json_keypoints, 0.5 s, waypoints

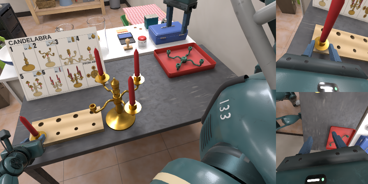R 441 -245 352, 0 0 -100, 99 -12 0, 65. L 616 351 53, 73 -38 -58, -46 -89 0, 46. Base. Camera 91 284 635, 52 -48 -71, -70 -72 -3
{"right": {"points": [441.7, -245.0, 472.4, 399.1, -240.0, 352.5, 483.7, -250.7, 352.4]}, "left": {"points": [528.7, 396.7, 122.6, 600.5, 322.0, 53.5, 631.0, 380.9, 53.4]}, "base": [0.0, 0.0, 0.000]}

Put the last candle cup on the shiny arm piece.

{"left": {"points": [548.7, 384.9, 118.3, 621.1, 310.8, 49.2, 651.1, 369.9, 49.1]}}
